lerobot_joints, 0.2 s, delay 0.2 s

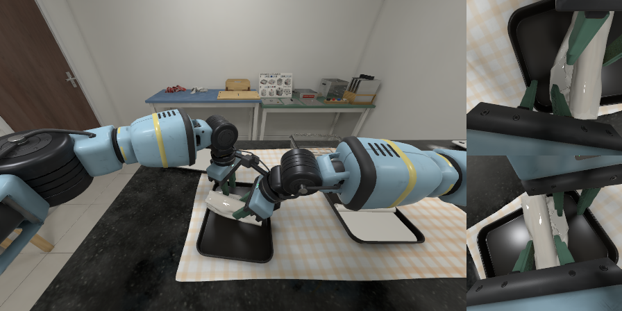R joints 126 36 -101 115 -95 48 14, 486 -20 26, 21 52 -83, 93 -36 0, 39. L joints 126 13 -97 77 98 -80 -59, 568 14 19, 4 -9 -100, -84 54 -8, 28. Torso joints 380. Base. Head 0 35. Camera 211 0 399, 82 0 -57, 0 -100 0
{"right_j1.pos": 126.2, "right_j2.pos": 35.6, "right_j3.pos": -100.7, "right_j4.pos": 115.2, "right_j5.pos": -95.3, "right_j6.pos": 48.0, "right_j7.pos": 13.6, "right_grip.pos": 35, "left_j1.pos": 125.5, "left_j2.pos": 12.5, "left_j3.pos": -97.2, "left_j4.pos": 77.1, "left_j5.pos": 97.8, "left_j6.pos": -80.3, "left_j7.pos": -59.2, "left_grip.pos": 26, "t1.pos": 379.5, "forward.pos": 0.0, "left.pos": 0.0, "turn_left.pos": 0.0, "pan.pos": 0.1, "tilt.pos": 35.1}

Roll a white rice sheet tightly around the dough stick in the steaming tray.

{"right_j1.pos": 128.2, "right_j2.pos": 35.0, "right_j3.pos": -101.2, "right_j4.pos": 118.8, "right_j5.pos": -102.8, "right_j6.pos": 49.6, "right_j7.pos": 19.4, "right_grip.pos": 34, "left_j1.pos": 125.3, "left_j2.pos": 12.5, "left_j3.pos": -97.4, "left_j4.pos": 77.0, "left_j5.pos": 97.5, "left_j6.pos": -79.9, "left_j7.pos": -59.2, "left_grip.pos": 26, "t1.pos": 379.4, "forward.pos": 0.0, "left.pos": -0.2, "turn_left.pos": 0.0, "pan.pos": 0.1, "tilt.pos": 35.1}
